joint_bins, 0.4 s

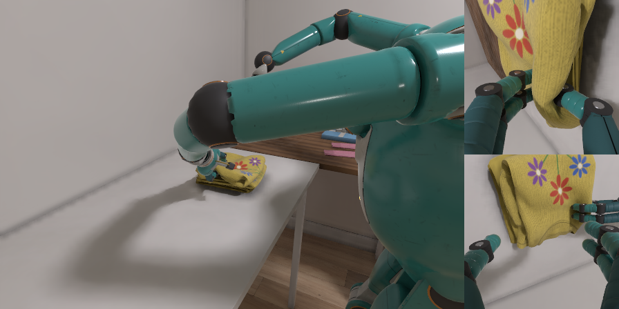R joints 105 62 -109 92 -55 44 122, 528 -151 958, 13 40 -91, -7 92 40, 97, tips 0 -58 146, 12 57 147, -12 57 147. L joints 79 42 -94 75 -28 24 89, 549 -7 855, 18 -79 -59, 9 61 -79, 3, tips 0 12 146, 12 -9 147, -12 -7 147. Torso joints 486. Base. Camera 118 694 1229, 44 -82 -37, -88 -48 -1

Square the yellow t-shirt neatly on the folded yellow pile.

107 137 143 121 143 127 94 167 128 131 128 128 124 128 128 124 128 120 132 141 130 132 133 118 48 128 144 132 128 112 130 128 112 131 128 128 128 128
